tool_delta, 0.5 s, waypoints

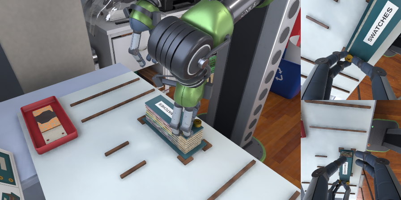R -17 261 543, 0 100 0, 69 0 72, 20, tips 0 -19 146, 12 18 146, -12 18 146. L 74 352 356, -1 100 -1, 52 2 85, 2, tips 0 9 143, 12 -14 147, -12 -5 145. Base. Camera 446, -2 60 80, 100 3 0

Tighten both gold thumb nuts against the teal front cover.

R500500500500500500501t500499500i500500501m500500500 L501500499500500500519t500509501i500493500m500485501 B500500500
